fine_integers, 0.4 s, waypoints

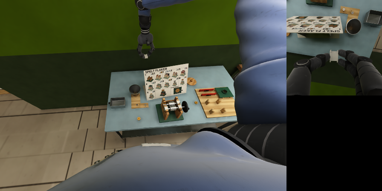R 861 -192 353, 0 -4 -100, 3 100 -4, 21, tips 0 -23 176, 15 20 178, -15 21 177. Base. Camera 128 -21 904, 53 -11 -84, -20 -98 0
86129,-19162,35345,422,31352,-596,2116,0,-2314,17644,1517,1981,17819,-1517,2122,17742,0,0,0

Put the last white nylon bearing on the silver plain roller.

70490,-22645,35319,1394,31422,-593,666,0,-1688,17461,1517,1461,17699,-1517,1720,17602,9,2,1
